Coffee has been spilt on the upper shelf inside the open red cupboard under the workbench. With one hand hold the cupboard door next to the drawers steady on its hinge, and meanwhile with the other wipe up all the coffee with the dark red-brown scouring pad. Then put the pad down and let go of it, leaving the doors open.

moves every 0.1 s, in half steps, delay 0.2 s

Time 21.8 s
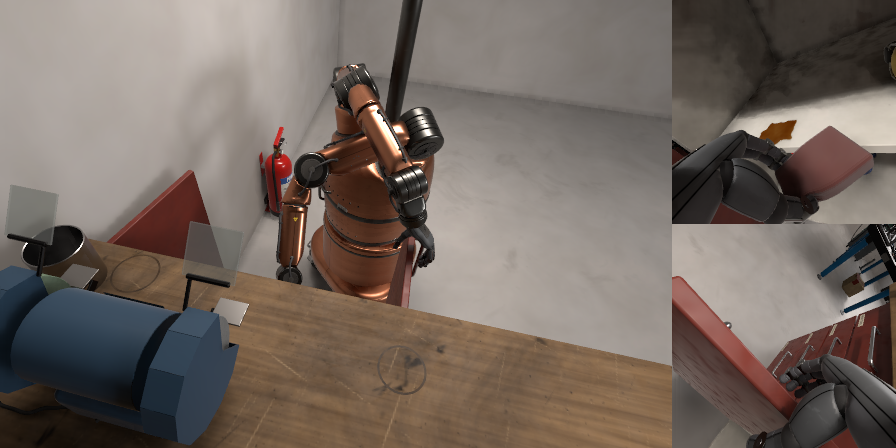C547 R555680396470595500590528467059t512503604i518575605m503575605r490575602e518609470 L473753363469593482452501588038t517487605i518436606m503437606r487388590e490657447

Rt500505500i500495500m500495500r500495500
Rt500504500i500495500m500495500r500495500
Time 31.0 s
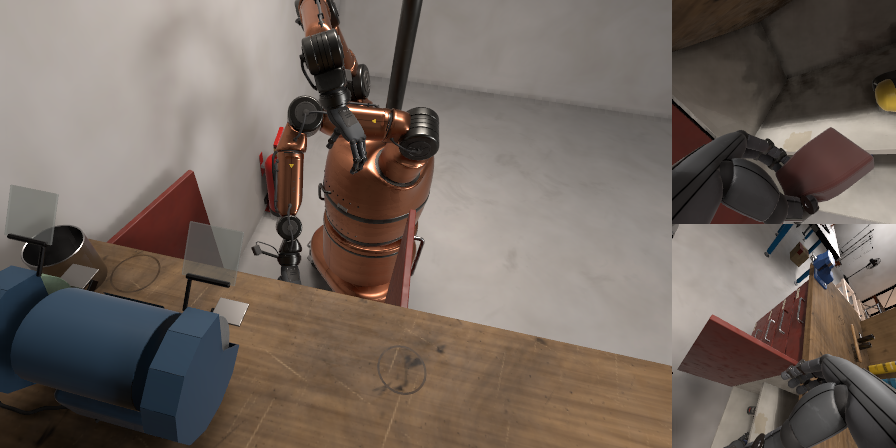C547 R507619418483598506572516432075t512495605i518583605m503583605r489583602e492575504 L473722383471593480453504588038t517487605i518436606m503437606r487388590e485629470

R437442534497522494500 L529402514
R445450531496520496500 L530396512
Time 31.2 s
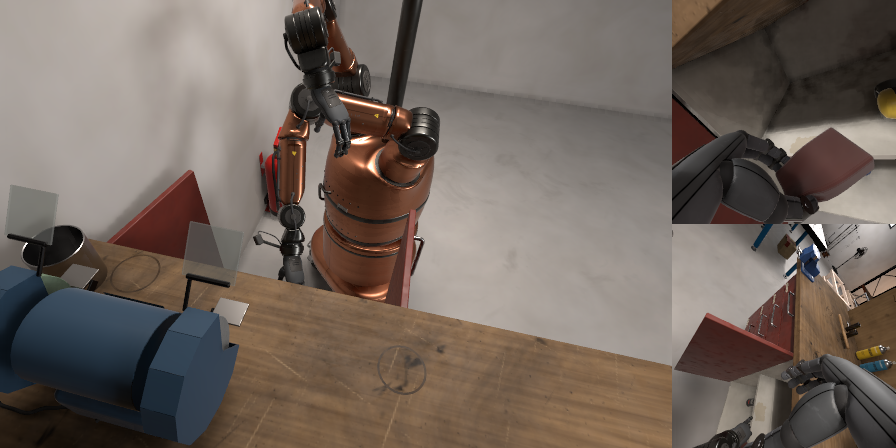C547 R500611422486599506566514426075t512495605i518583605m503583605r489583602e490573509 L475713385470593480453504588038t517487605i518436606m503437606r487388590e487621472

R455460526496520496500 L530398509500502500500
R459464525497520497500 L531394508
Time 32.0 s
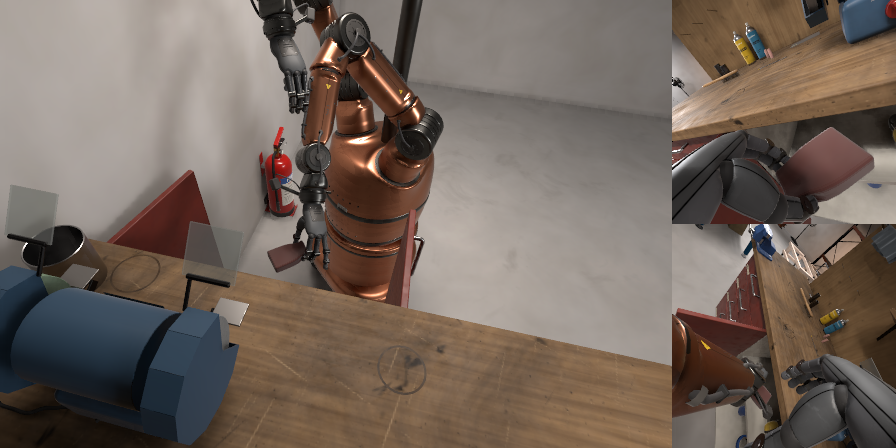C547 R480594434494600503542505409075t512495605i518583605m503583605r489583602e487568524 L489667387470593480455504589038t517487605i518436606m503437606r487388590e509582479

R475480517496512499500 L541428437501512499500
R480484512499510499500 L538444417501516501500
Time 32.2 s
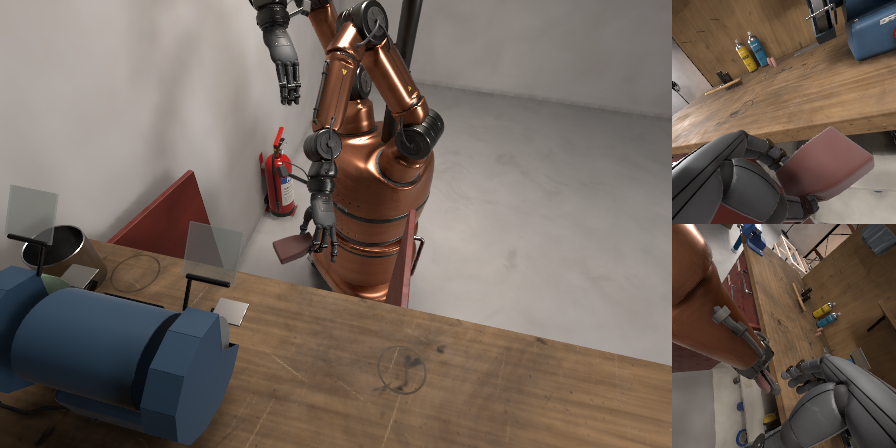C547 R477591436495600502536504407075t512495605i518583605m503583605r489583602e487568526 L493656384469593482458504591038t517487605i518436606m503437606r487388590e519574477

R489490506500506500500 L535468403501518501500
R494494503500504500500 L532486398501520501500
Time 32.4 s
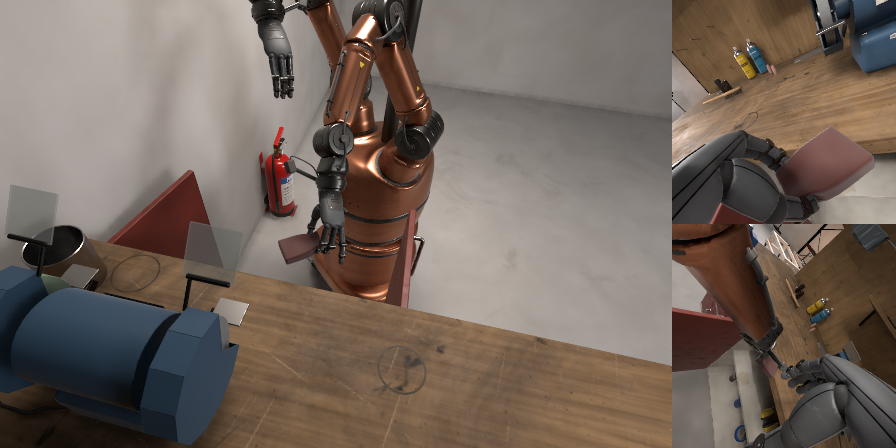C547 R474589438496600501532502405075t512495605i518583605m503583605r489583602e487567528 L498649376468593484463503593038t517487605i518436606m503437606r487388590e527568471

L528498399501520501500
L526502403501518501500
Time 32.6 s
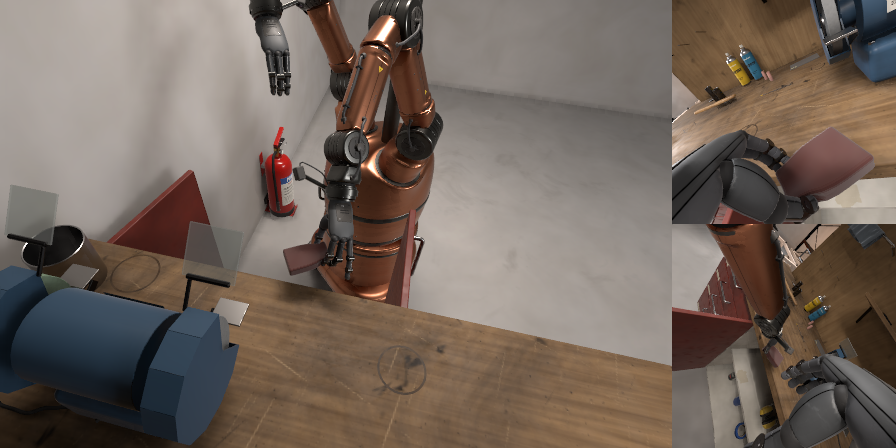C547 R473588439496600501530502405075t512495605i518583605m503583605r489583602e487567529 L501647365467594487470502595038t517487605i518436606m503437606r487388590e535566460

L525504408501516501500e541524411
L521506412501516501500e530532420
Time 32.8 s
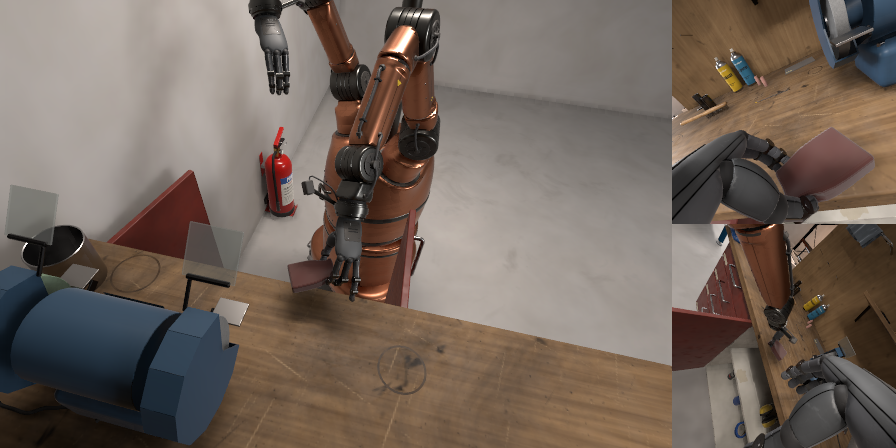C547 R473588439496600501530502404075t512495605i518583605m503583605r489583602e487567529 L504647354466594491477501597038t517487605i518436606m503438606r487388590e542566447

L518512418500516500500
R500500500 L518518426500514500500
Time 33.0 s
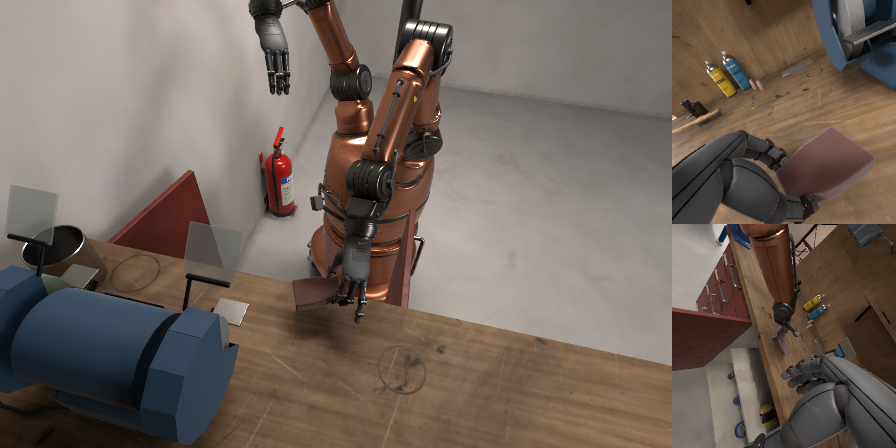C547 R473588439496600501530502405075t512495605i518583605m503583605r489583602e487567529 L507647344465594494483501599038t517487605i518436606m503438606r487388590e547569437

L514526442500512503500
L510534455500510503500
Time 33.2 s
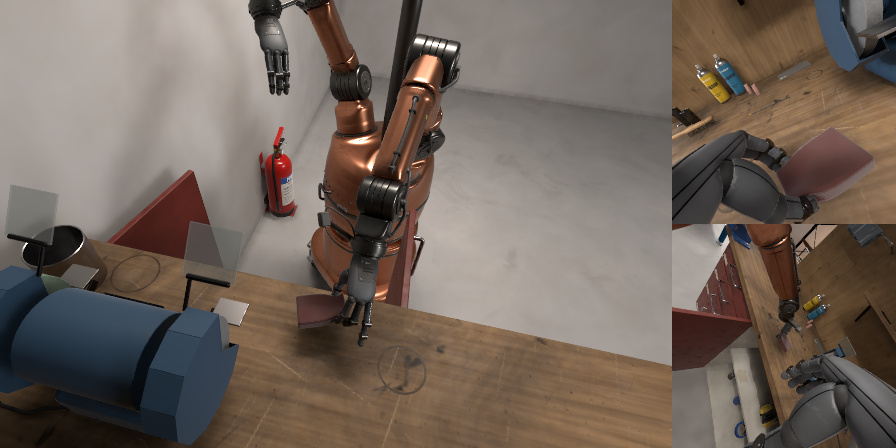C547 R473588439496600501530502405075t512495605i518583605m503583605r489583602e487567529 L510649335466594496489500599038t517487605i518436606m503438606r487388590e550573429

L508544466500506500500
L507544473500504500500
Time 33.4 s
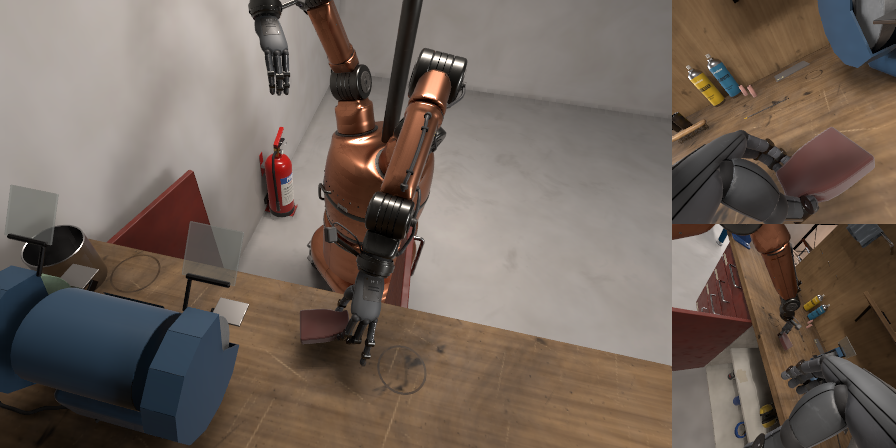C547 R473588439496600501530502405075t512495605i518583605m503583605r489583602e487567529 L511652329464593498493500600038t517487605i518436606m503438606r487388590e553577422

L503526486
L501508496
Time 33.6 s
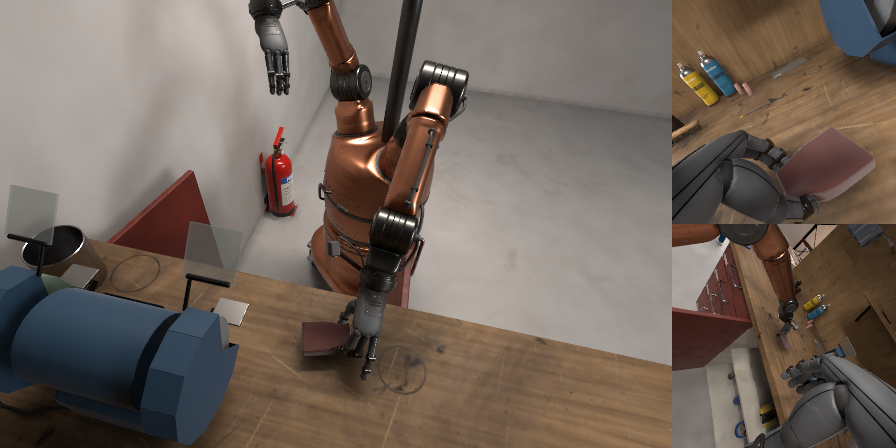C547 R473588439496600501530502405075t512495605i518583605m503583605r489583602e487567529 L512657325465594499495500600038t517487605i518436606m503438606r487388590e553581418

hold
hold
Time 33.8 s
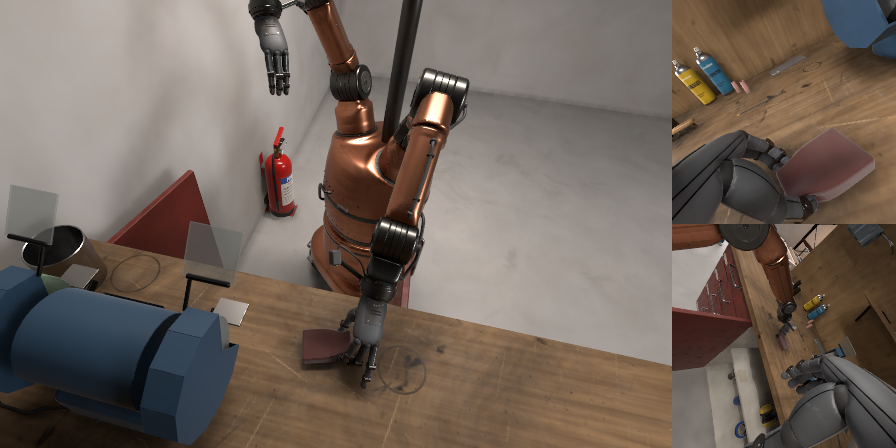C547 R473588439496600501530502405075t512495605i518583605m503583605r489583602e487567529 L512659324464593499496500600038t517487605i518436606m503438606r487388590e553583415

hold
Lt497499499i500500499m500499499r500504503
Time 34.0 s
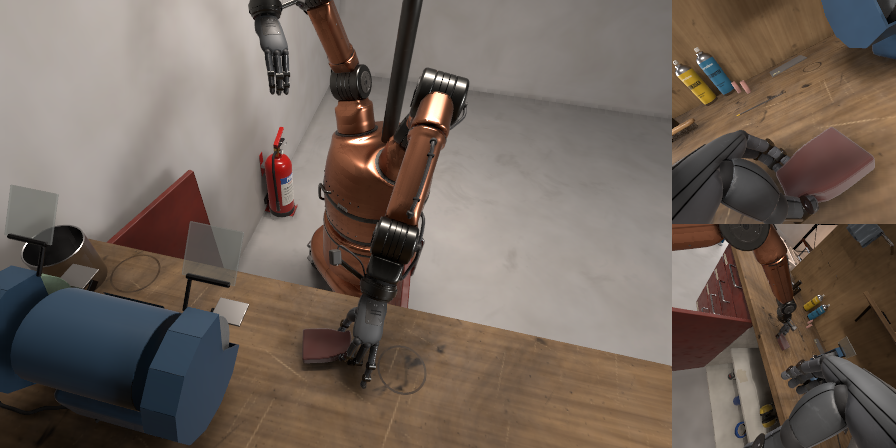C547 R473588439496600501530502405075t512495605i518583605m503583605r489583602e487567529 L512659324464593499496500600038t517487605i518436606m503438606r487388590e554583415

Lt495513499i500484499m500482499r503533511
Lt495525497i500474498m500473499r502519510
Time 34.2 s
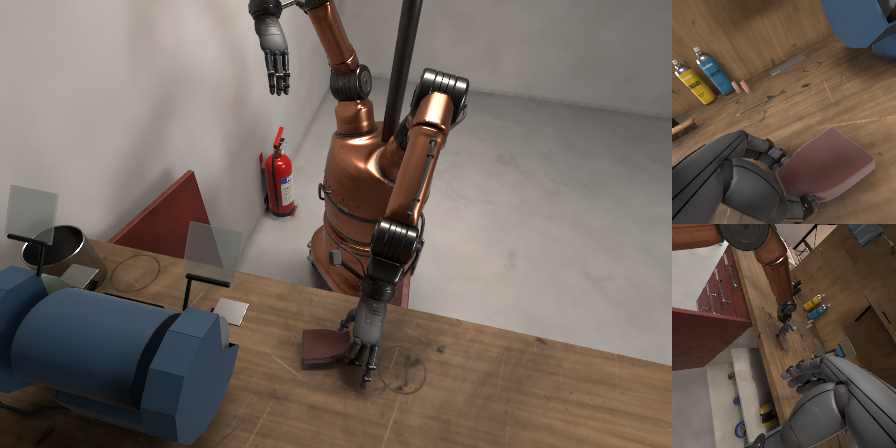C547 R473588439496600501530502405075t512495605i518583605m503583605r489583602e487567529 L512659324464593499496500600038t517487605i518436606m503438606r487388591e554583415

Lt496525496i500475497m501470497r502514506
Lt499512498i500491498m500487498
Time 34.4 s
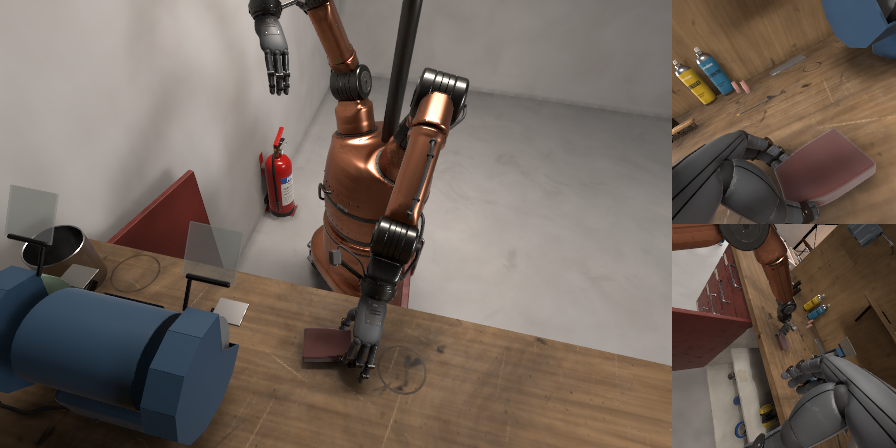C547 R473588439496600501530502405075t512495605i518583605m503583605r489583602e487567529 L512659324464593499496500600056t513495605i518426606m503427606r489407600e553583415

Lt501500500m501500500
Lt502496502i500504502m500506502r500501500
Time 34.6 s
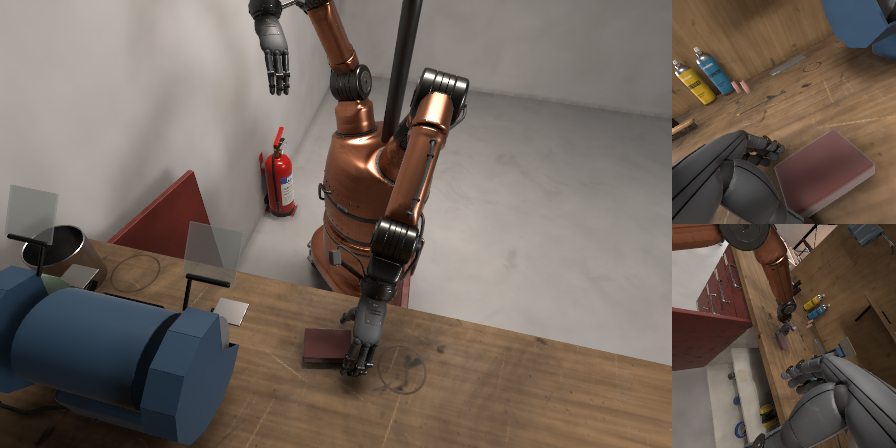C547 R473588439496600501530502405075t512495605i518583605m503583605r489583602e487567529 L512659324464593499496500600080t511512602i518409603m504408604r489410602e553583415

Lm500504501
hold
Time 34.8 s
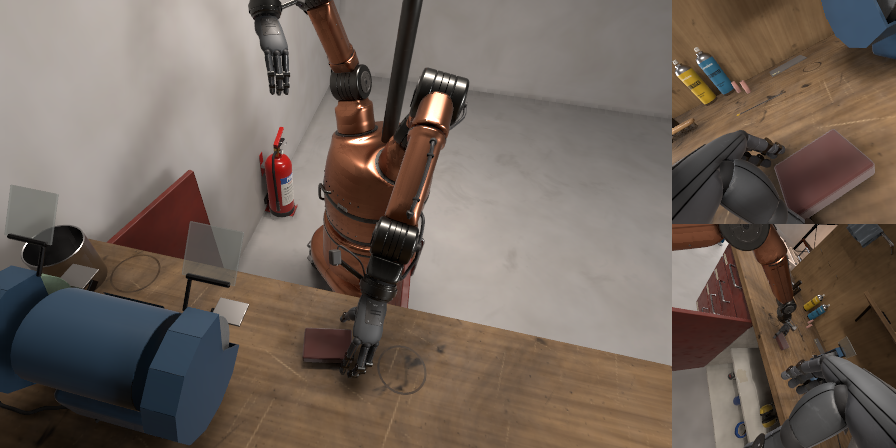C547 R473588439496600501530502405075t512495605i518583605m503583605r489583602e487567529 L512659324464593499496500600080t512511603i518414605m504410604r490412602e553583415

L501494501i500499500
L500488503
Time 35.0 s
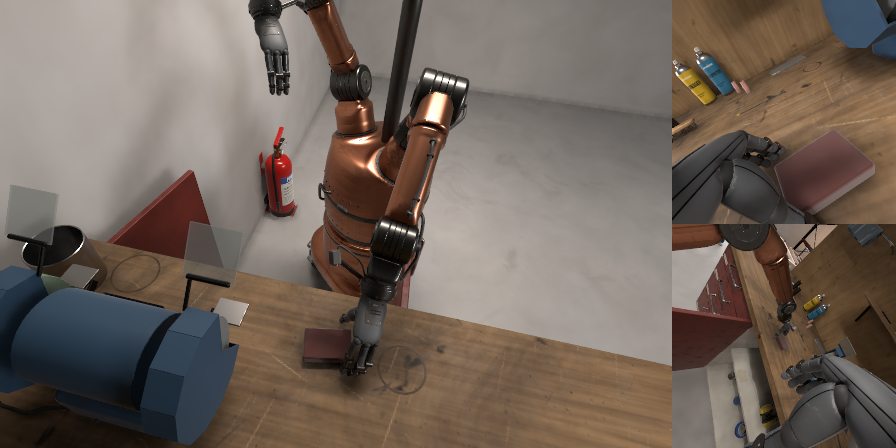C547 R473588439496600501530502405075t512495605i518583605m503583605r489583602e487567529 L512659324464593499496500600080t513509604i518414605m504412605r490412602e553583415

L502470507
L506448511
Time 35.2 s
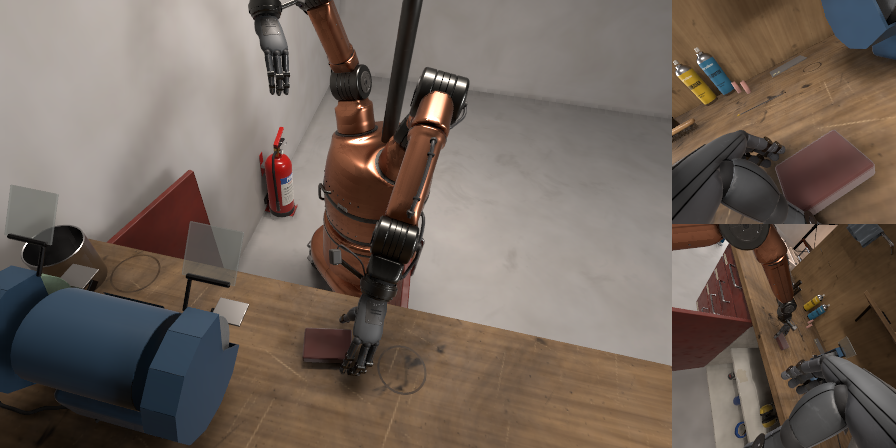C547 R473588439496600501530502405075t512495605i518583605m503583605r489583602e487567529 L512659324464593499496500600080t513509604i518413605m504412605r489412602e554583415

L509434525
L516428544
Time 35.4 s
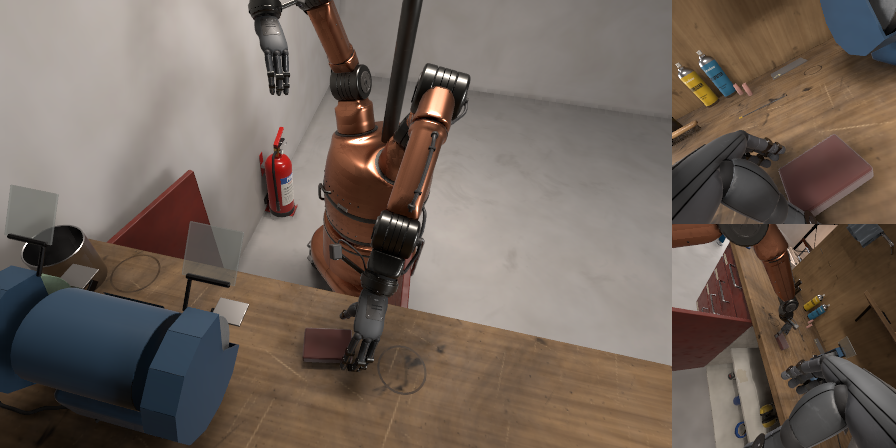C547 R473588439496600501530502405075t512495605i518583605m503583605r489583602e487567529 L513655325464593498496500600080t513509604i518413605m504412605r489412602e554582416

L522428560
L527428570
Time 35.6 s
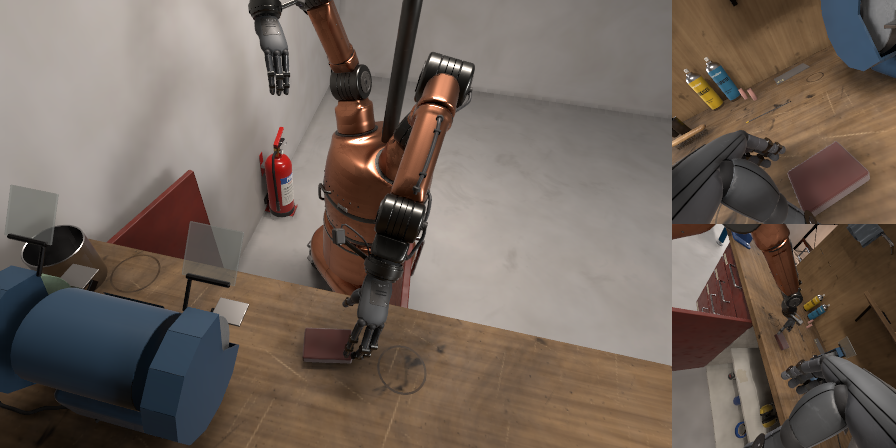C547 R473588439496600501530502405075t512495605i518583605m503583605r489583602e487567529 L514647328464593498496500600080t513509604i518413605m504412605r489412602e556578420

L519448555
L509480522
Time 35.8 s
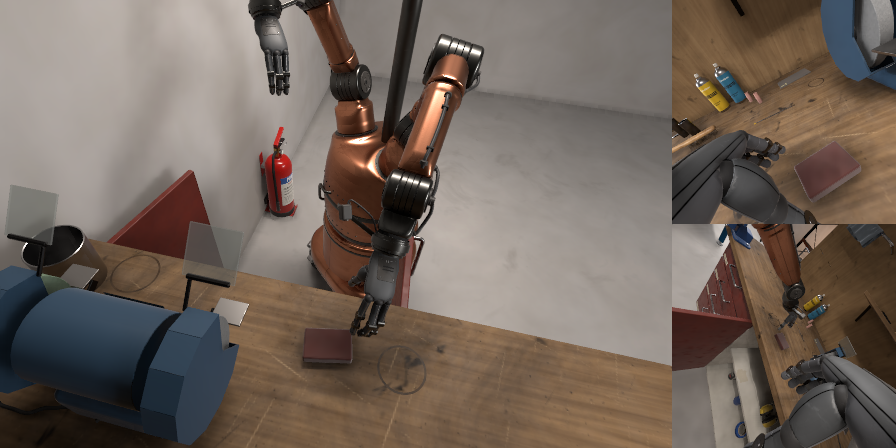C547 R473588439496600501530502405075t512495605i518583605m503583605r489583602e487567529 L516639336464593498496500600080t513509604i518413605m504412605r489412602e560573427

L501498504
hold
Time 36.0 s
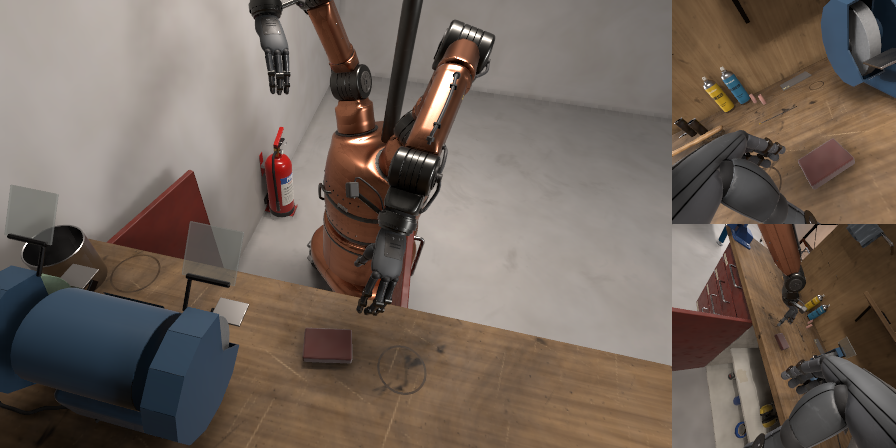C547 R473588439496600501530502405075t512495605i518583605m503583605r489583602e487567529 L518634341464593498496500600080t513509604i518413605m504412605r489412602e565569433

hold
L500498500
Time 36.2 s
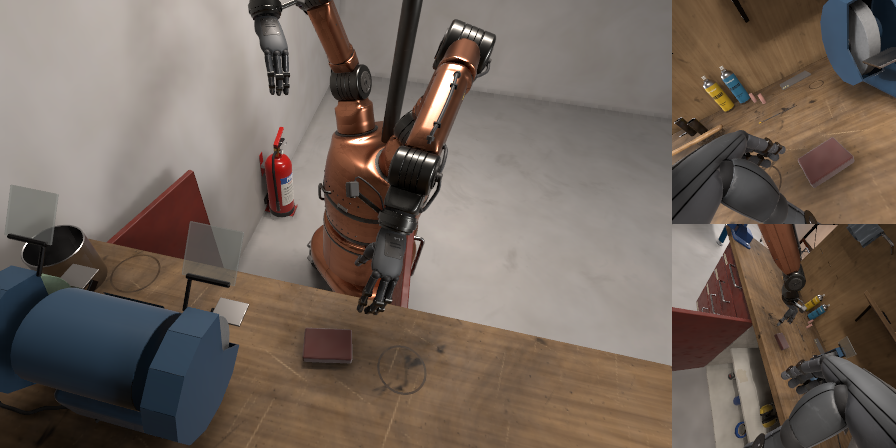C547 R473588439496600501530502405075t512495605i518583605m503583605r489583602e487567529 L518634341464593499496500600080t513509604i518413605m504412605r489412602e566569434

hold
hold
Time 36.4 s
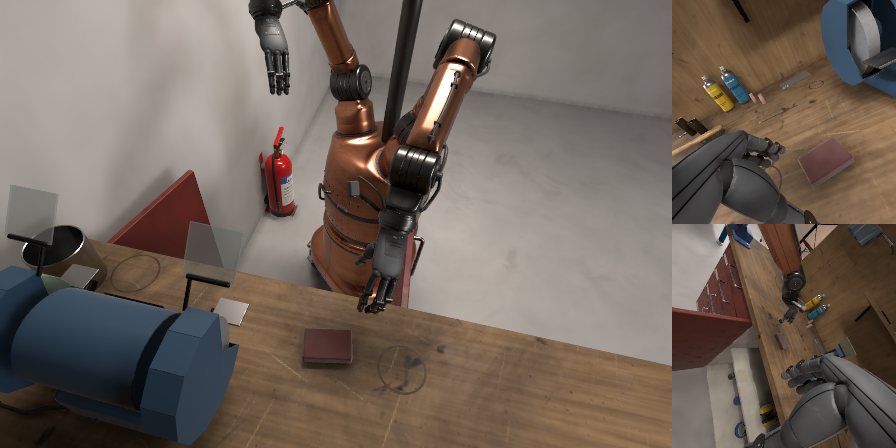C547 R473588439496600501530502405075t512495605i518583605m503583605r489583602e487567529 L518634341464593498496500600080t513509604i518413605m504412605r489412602e566568434

hold
hold
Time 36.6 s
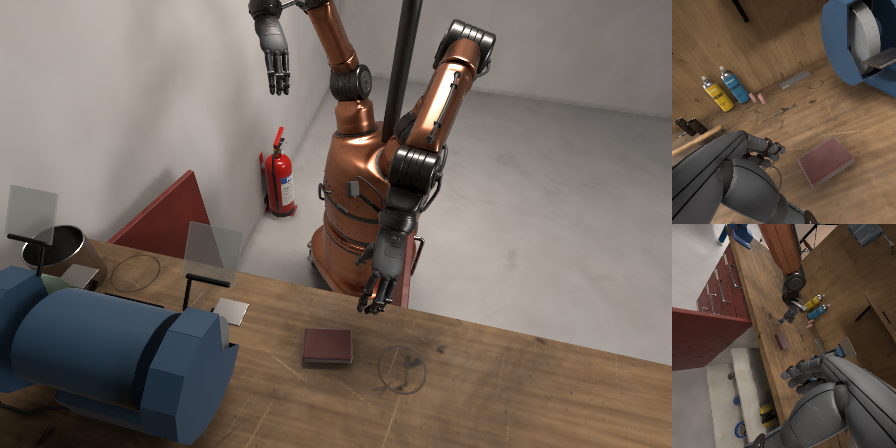C547 R473588439496600501530502405075t512495605i518583605m503583605r489583602e487567529 L518634341464593499496500600080t513509604i518413605m504412605r489412602e566569433

hold
hold
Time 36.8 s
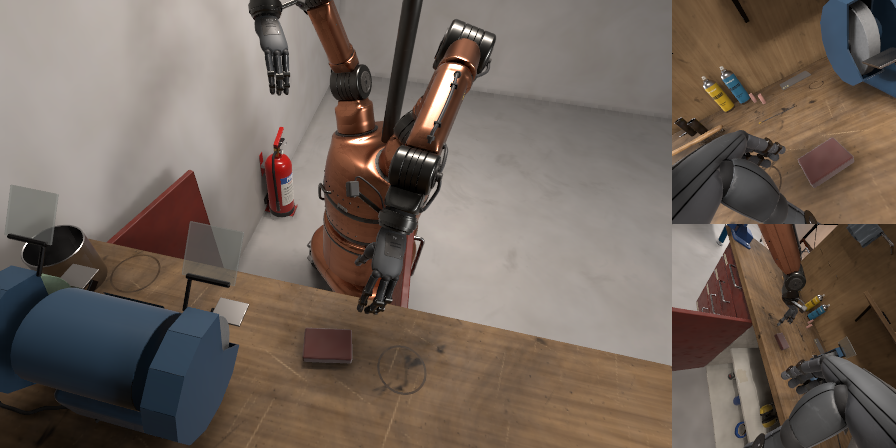C547 R473588439496600501530502405075t512495605i518583605m503583605r489583602e487567529 L518634341464593499496500600080t513509604i518413605m504412605r489412602e566569433

hold
hold
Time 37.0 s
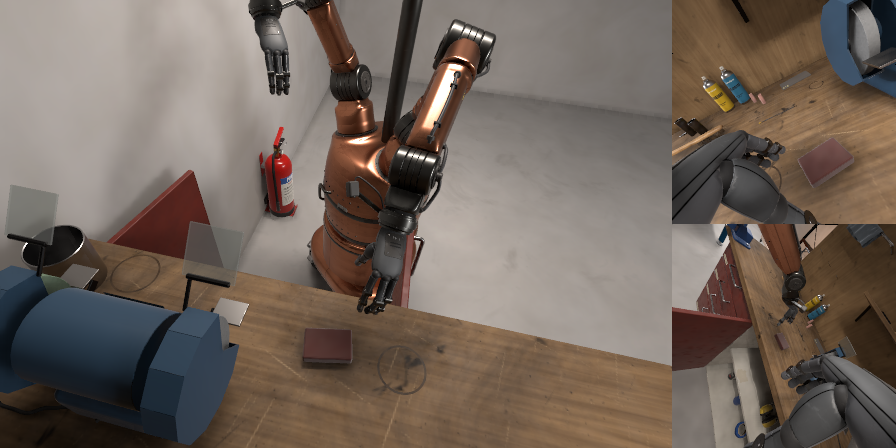C547 R473588439496600501530502405075t512495605i518583605m503583605r489583602e487567529 L518634341464593499496500600080t513509604i518413605m504412605r489412602e566569433

hold
hold
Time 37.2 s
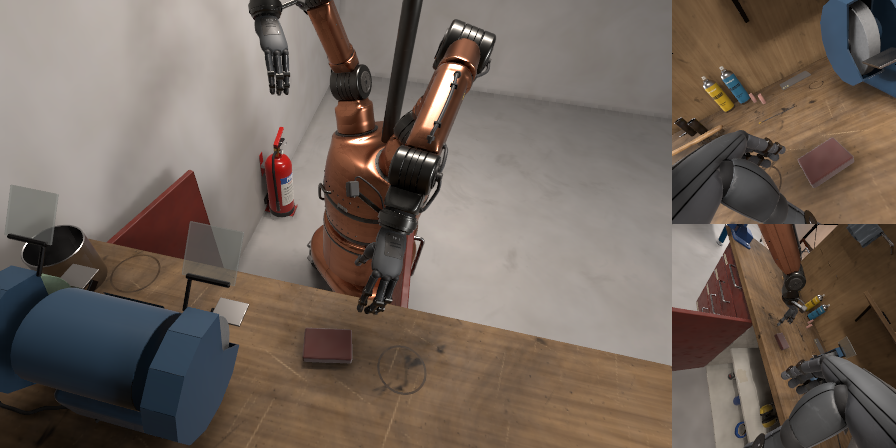C547 R473588439496600501530502405075t512495605i518583605m503583605r489583602e487567529 L518634341464593499496500600080t513509604i518413605m504412605r489412602e566569433

hold
hold
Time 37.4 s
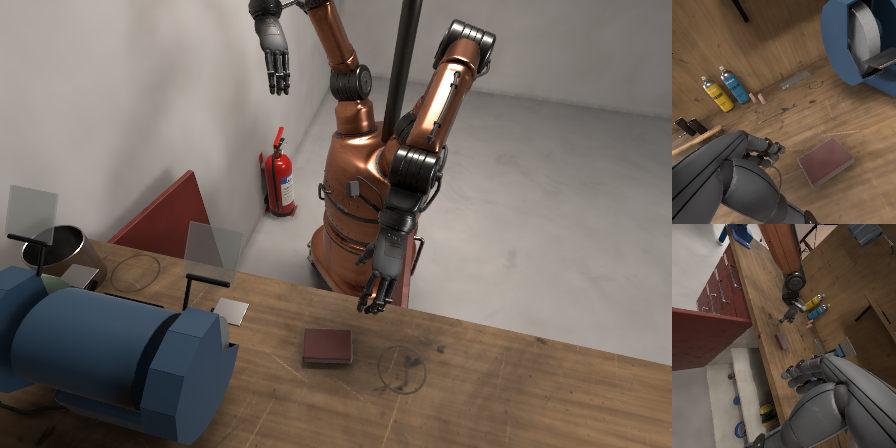C547 R473588439496600501530502405075t512495605i518583605m503583605r489583602e487567529 L518634341464593499496500600080t513509604i518413605m504412605r489412602e566569433

done
